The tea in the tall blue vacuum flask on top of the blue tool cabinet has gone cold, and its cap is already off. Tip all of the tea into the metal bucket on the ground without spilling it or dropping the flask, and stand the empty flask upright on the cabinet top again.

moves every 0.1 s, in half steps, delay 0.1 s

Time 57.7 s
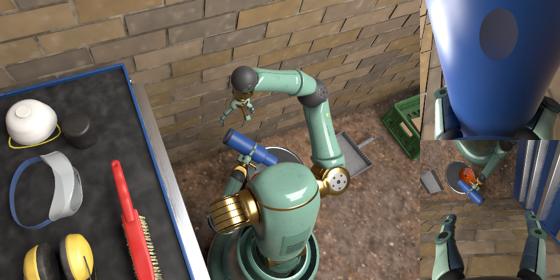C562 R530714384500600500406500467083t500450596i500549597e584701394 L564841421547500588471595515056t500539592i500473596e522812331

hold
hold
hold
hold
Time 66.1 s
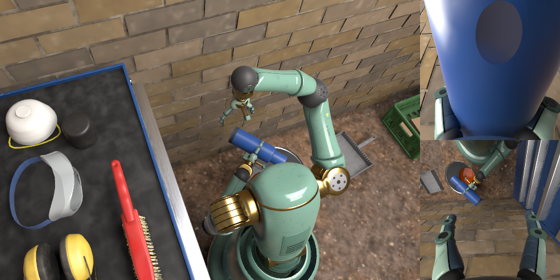C562 R530714384500600500406500467083t500450596i500549597e584701394 L569829417553500585495600503055t500539592i500473596e516812328

L487496504483494470500
L489496504483496472500
L488498502483498472500
L490498502483496470500
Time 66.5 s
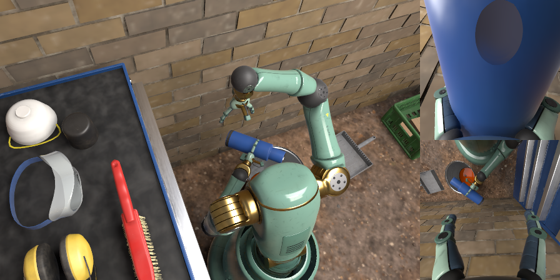C562 R530714384500600500406500467083t500450596i500549597e584701394 L566828418550499586517598490055t500539592i500473596e515812327

L490496502485496470500
L490496502485498470500
L490498502485498470500
L492498501485498470500
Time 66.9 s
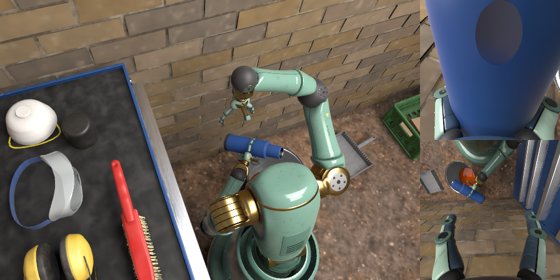C562 R530714384500600500406500467083t500450596i500549597e584701394 L564828419548499588540590480055t500539592i500473596e514812327

L492496501485498470500
L492496501485498470500
L492498501485498470500
L494498501485498472500
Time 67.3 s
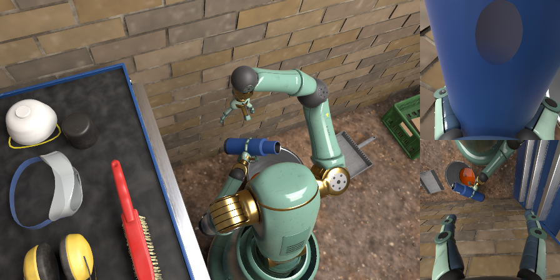C562 R530714384500600500406500467083t500450596i500549597e584701394 L562828419546498589559575471055t500539592i500473596e513812328

L494496501487498470500
L494496501487498470500
L494496501487500470500
L496496499487500470500
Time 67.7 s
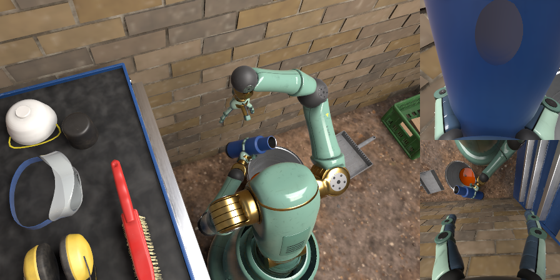C562 R530714384500600500406500467083t500450596i500549597e584701394 L560828420545497589575556465055t500539592i500473596e512811328

L496496499487500470500
L496498501487500470500
L496498501487500470500
L498498500487500470500
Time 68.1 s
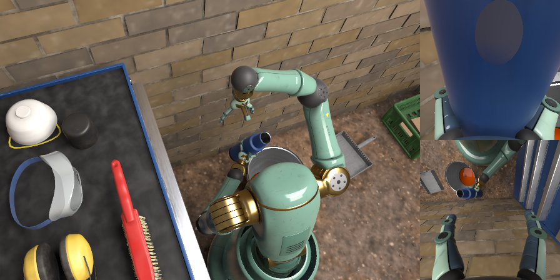C562 R530714384500600500406500467083t500450596i500549597e584701394 L559828420544495590585534460055t500539592i500472596e511811329

L500496500489500471500
L500496500490502475500
L500498500490502479500
L502498498493500483500
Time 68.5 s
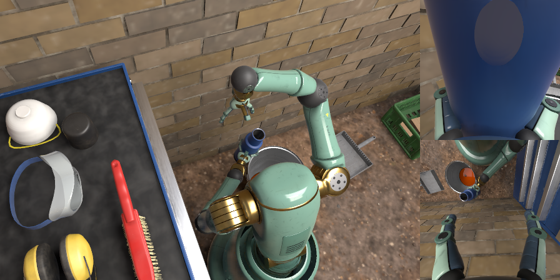C562 R530714384500600500406500467083t500450596i500549597e584701394 L559828420544494590590512457055t500539592i500472596e509810330

L500498498493500485500
L500496500496502489500
L500496500497502492500
hold
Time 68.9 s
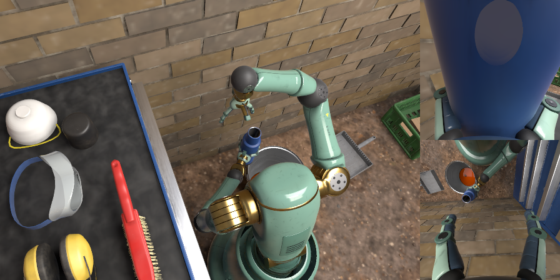C562 R530714384500600500406500467083t500450596i500549597e584701394 L559828420544493590590501456055t500539592i500472596e509810331

hold
hold
R502498498
R502492498e500496500 L500490500e501492504
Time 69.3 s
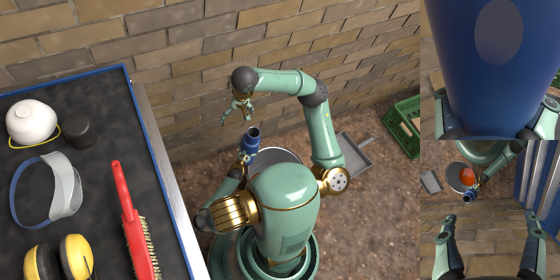C562 R530714384500600500406500467083t500450596i500549597e584701394 L559828420544493590590500456055t500539592i500472596e509810331

R502484498e500488498 L500482500e501484504
R501478496502500502500e502482498 L500476500e503478504
R502474498e501478496 L502472500e503472504
R502466498e501470494 L502464500e503464504
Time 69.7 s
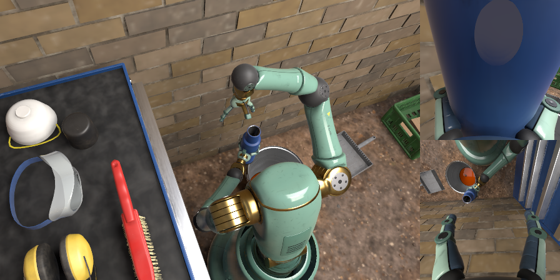C562 R530711383500600501406500467083t500450596i500549597e585697393 L559824420544493590590500456055t500538592i500472596e509806331

R502460498e501464492 L500458498502500500500e503458504
R501454496e500460490 L500454498e504454501
R502450498e498456488 L500448500e504454499
R502448498e498456486 L500444500e504454499
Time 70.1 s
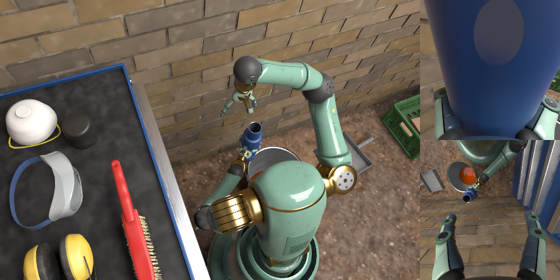C562 R530702383500600501406500467083t500450596i500549597e585687390 L559815420544492590590500456055t500538592i500472596e510796330

R502452498e498458488 L502450498e502454500
R502454498e498460490 L502452498e502454502
R502456498e498460490 L502454500e503454504
R502456498e500460490 L502456500e503454504
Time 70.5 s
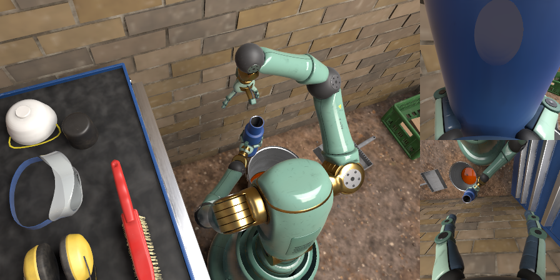C562 R530691383500600501406500467083t500450596i500549597e585678387 L559805420544492590590500456055t500538592i500472596e510787330

R502458498e501460492 L500456500e503454504
R502460498e501462494 L500458498e503454504
R502458500e499462492 L500456498e503454504
R502458500e499462492 L500458500e503454504
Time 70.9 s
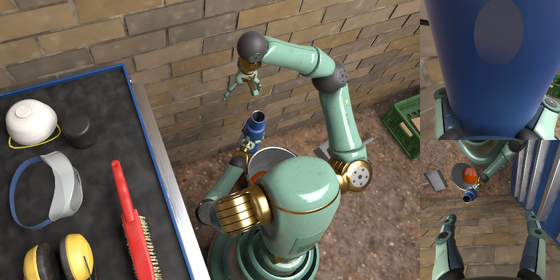C562 R530682383500600501406500467083t500450596i500549597e585669385 L559796420544492590590500456055t500538592i500472596e511777330

R502458498e498460490 L502456500e503454504
R502458498e499462492 L502454500e503454504
R502458498e499462492 L500456498e503454504
R502460498e499462492 L500460498e503454504
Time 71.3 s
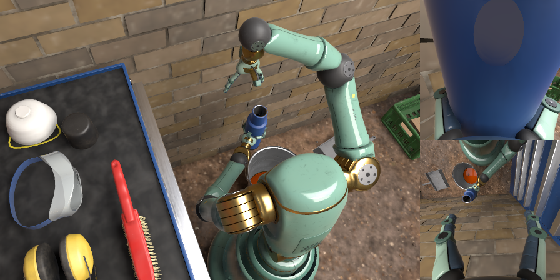C562 R530673383500600501406500467083t500450596i500549597e585660383 L559787421544492590590500456055t500538592i500472596e511767330

R502458498e496460490 L502456498e502454502
R502456498e496460490 L502454500e502454502
R502458498e497462492 L500456498e503454504
R502460498e497462494 L500458498e503454504
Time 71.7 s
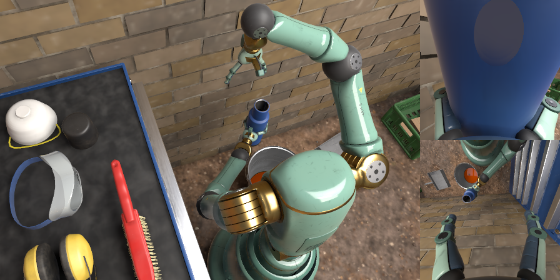C562 R530664383500600501406500467083t500450596i500549597e585651381 L559778421544492590590500456055t500538592i500472596e512757330

R502460498e497462494 L500458498e505454503
R502456498e496460490 L502454500e505454503
R502456498e496460490 L502456500e503454504
R502458498e497462492 L502458498e503454504
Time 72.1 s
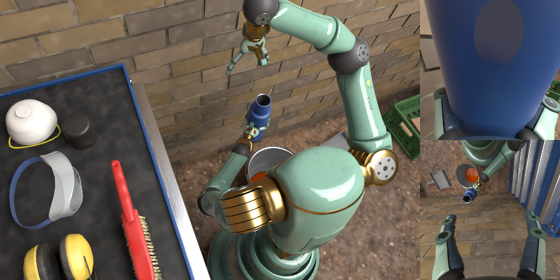C562 R530655383500600501406500467083t500450596i500549597e585642379 L559769421544492590590500456055t500538592i500472596e512748330

R502462500e497462494 L502458498e503454504
R502458500e497462492 L502456498e503454504
R502458498e497462494 L502456500e505454503
R502458498e497462494 L502456498e505454503
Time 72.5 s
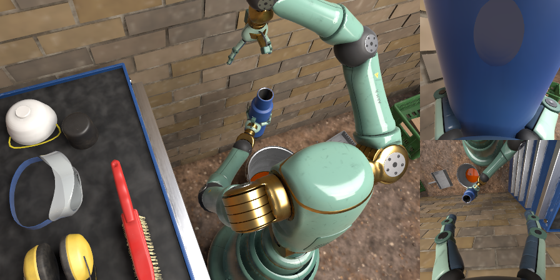C562 R530647383500600501406500467083t500450596i500549597e585633378 L559760420544492590590500456055t500538592i500472596e513738330

R502458498e497460492 L500456498e502454502
R502460498e497462494 L500460498e503454504
R502458498e495462493 L500456500e503454504
R502458498e495462493 L502454500e503456504
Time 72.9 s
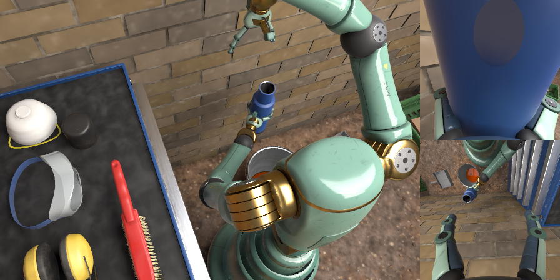C562 R530638383500600501406500467083t500450596i500549597e585624376 L559752420544493590590500456055t500538592i500472596e514729330

R502460498e495462495 L502458498e504456501
R502460498e495462495 L500460498e504456501
R502460498e495462495 L500458498e503456504
R502462498e497464496 L502458498e503456504
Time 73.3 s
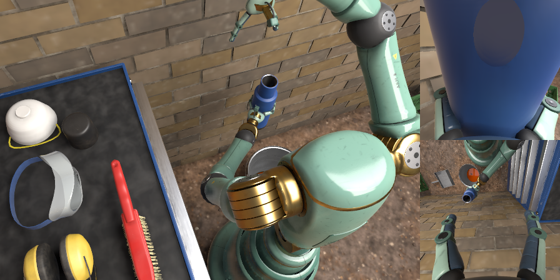C562 R530629383500600501406500467083t500450596i500549597e585616375 L559743420544493590590500456055t500538592i500472596e514719330

R502462500e497462496 L502458498e503456504
R502460500e495462495 L502458498498500500500e505456503
R502460498e495462497 L502460498e505454503
R502464498e498462498 L502462500e507454507
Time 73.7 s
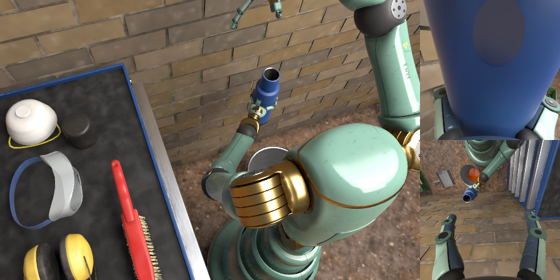C562 R530621384500600501406500467083t500450596i500549597e585607374 L559735420544493590590500456055t500538592i500472596e515710330

R502470498e500464502 L502466500e510454509
R502476498e500474500 L502474498e507464507
R504482497 L500482498
R504488497e496494499 L500488498e500490502
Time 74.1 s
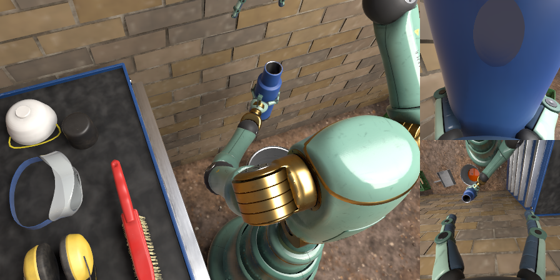C562 R530615384500600501406500467083t500450596i500549597e585601374 L559729420544493590590500456055t500538592i500472596e516703330

R502494498
hold
hold
hold
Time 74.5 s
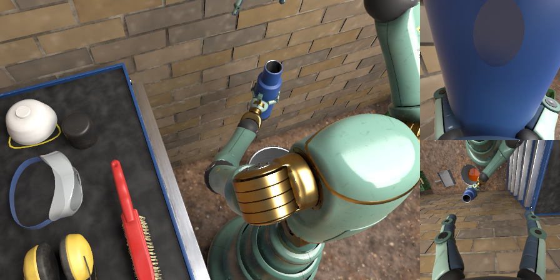C562 R530615384500600501406500467083t500450596i500549597e585601374 L559728420544493590590500456055t500538592i500472596e516703330

hold
R501492496 L502490498
R503478495e495482497 L502478498e504480501
R503464495e497464496 L500462498e507460503
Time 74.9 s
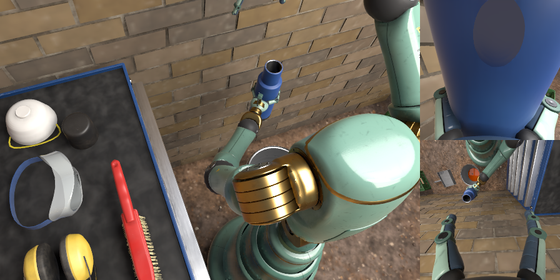C562 R530614384500600501406500467083t500450596i500549597e585599374 L559727420544493590590500456055t500538592i500472596e516702330

R503452495500500500500e495456493 L502448498e504452501
R502446498e490456490 L502442500e502456500
R502448498e490458490 L500446500e502456500
R502456498e495460495 L502456498e503456504
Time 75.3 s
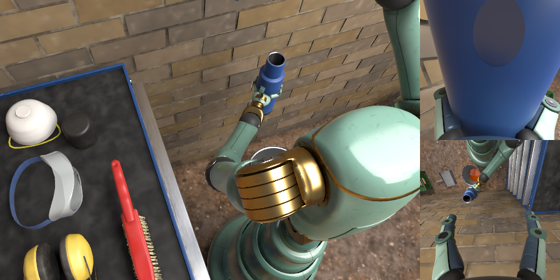C562 R530603384500600501406500467083t500450596i500549597e584589372 L559717421544493590590500456055t500538592i500472596e517692329

R502460498e495462497 L502458498e503456504
R502460498e495462497 L502456498e505456503
R502458498e495462497 L502456498e505456503
R504462497e498462498 L502460498e505456505
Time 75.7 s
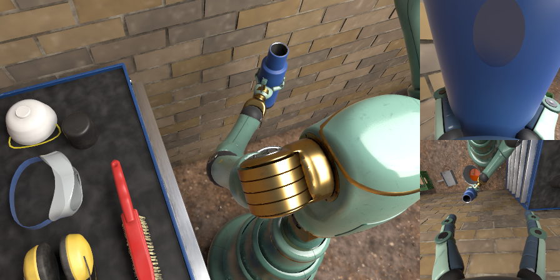C562 R530594384500600501406500467083t500450596i500549597e584580371 L559708420544493590590500456055t500538592i500472596e518683329

R504472497e503466504 L502470498e508456509
R502486498 L502484498
hold
hold
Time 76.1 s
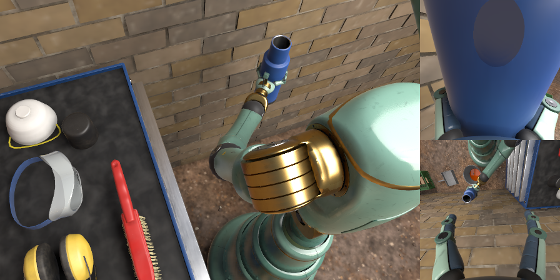C562 R530590384500600501406500467083t500450596i500549597e585576372 L559703420544493590590500456055t500538592i500472596e519677330

R503496495500500500500
R503498495
hold
Le497490509
